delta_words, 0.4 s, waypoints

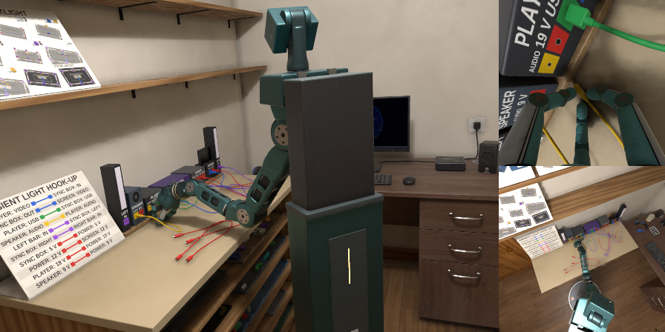R -422 587 1575, -55 80 25, 72 61 -33, 20, tips 0 -19 153, 16 9 152, -15 9 152. Base. Camera 1426, -2 25 97, 100 9 0

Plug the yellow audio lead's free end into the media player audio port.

R down 4 tipaway 0 close 20i486492493m514492492 B500500500
